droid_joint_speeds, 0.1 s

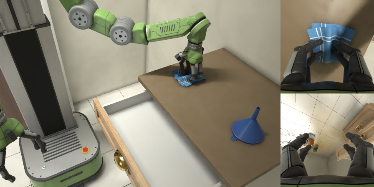R joints -7 8 33 86 131 144 14, 571 -110 900, 26 15 -95, -49 87 0, 97, tips 19 -56 147, 18 57 147, -18 56 147, -18 -56 147. L joints 52 26 30 51 129 136 75, 413 621 842, 0 0 -100, -100 4 0, 23, tips 18 20 146, 18 -19 146, -18 -20 146, -18 20 146. Torso joints 667. Camera 1093 -3 1544, -65 35 -67, 47 88 0

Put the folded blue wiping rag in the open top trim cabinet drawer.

[0.00, 0.00, 0.00, 0.00, 0.00, 0.00, 0.00, 0.24, 0.000, 0.000, 0.000, 0.000, 0.000, 0.000, 0.000, 0.000, 0.000, 0.000, 0.000, 0.000, 0.00, 0.00, 0.00, 0.00, 0.00, 0.00, 0.00, 0.88, 0.000, -0.012, 0.000, 0.000, 0.013, 0.000, 0.000, 0.011, 0.000, 0.000, -0.012, 0.000, 0.000]
